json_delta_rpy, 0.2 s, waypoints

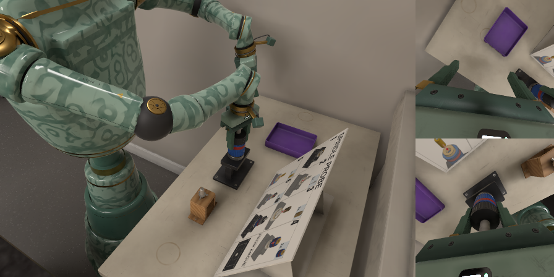R 443 98 139, 1 0 -100, -50 -87 0, 52. L 431 343 200, 33 7 -94, 24 -97 1, 110. Base. Camera 587 -573 755, -25 70 -67, 94 35 1

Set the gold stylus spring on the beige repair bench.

{"right": {"position": {"x": -1.2, "y": 1.5, "z": 4.5}, "rotation": {"roll": -0.1, "pitch": 0.5, "yaw": 25.0}, "grip": 0.38}, "left": {"position": {"x": -0.9, "y": -0.2, "z": 0.3}}, "base": {"forward": 0.1, "left": -0.1, "turn_left": 0.0}}
